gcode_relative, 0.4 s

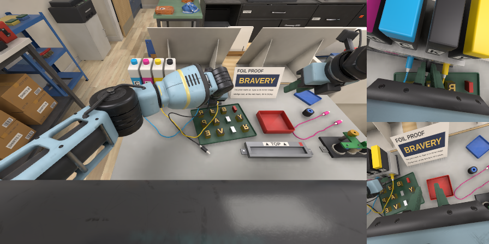R 490 -366 205, 50 0 -86, 0 -100 0, 32. L 596 -117 41, 47 0 -89, -1 -100 0, 13. Base. Head 0 54. Camera 148 0 492, 58 0 -81, 0 -100 0

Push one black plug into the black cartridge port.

T2 G91 G1 X-2.4 Y0.2 Z-1.1 A0.0 B0.0 C0.0 S0.0
